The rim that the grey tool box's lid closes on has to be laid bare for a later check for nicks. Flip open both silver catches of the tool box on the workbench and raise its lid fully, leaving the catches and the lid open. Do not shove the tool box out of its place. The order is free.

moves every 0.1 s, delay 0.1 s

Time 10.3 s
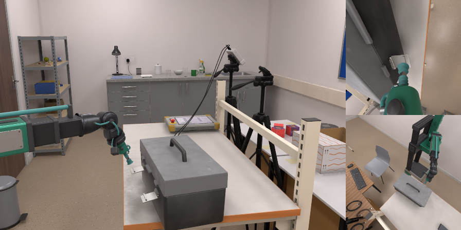C515 R460622525543589512414545477040e419578504

R507491488506500480500
R508492488506500480500
R509493487506500481500
R509495487505500481500
R509495486505501481500
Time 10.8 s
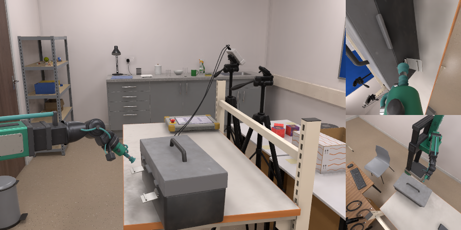C515 R464617518570568519434573482040e410583495

R509496487506501481500
R509497488506500482500
R508498488505500482500
R507498489504500485500
R505498492503500488500
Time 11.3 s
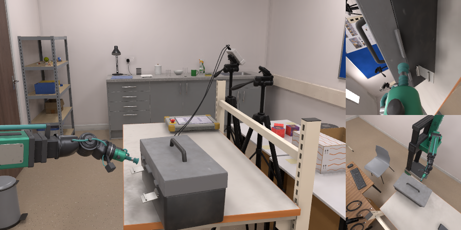C515 R468616512589540523461592490040e405592487

R505499493503500490500
R505499493503500490500
R505499493503500490500
R505499494503500490500
R504499494503501491500
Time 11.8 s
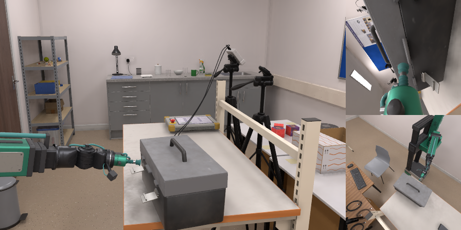C515 R471615508594521525480598494040e404599483

R504499494503501491500
R505499494503500490500
R506500493503500489500
R504500495502500492500
hold
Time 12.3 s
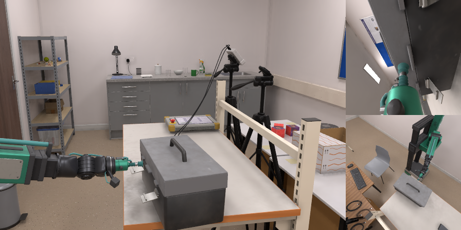C515 R473615504597503525497600499040e406606480

hold
R500499500
hold
hold
R508500503500500500460
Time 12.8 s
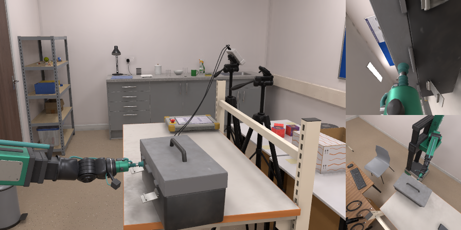C515 R474615504597500525500600500040e406607480

R516500505
R517500506
R512500504
hold
hold
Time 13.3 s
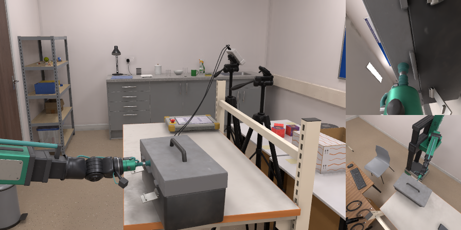C515 R480615506597501526500600500000e412607482

hold
R501493499499500503500
R502486499498500506500
R502484499498500507500
R502485500498500506500
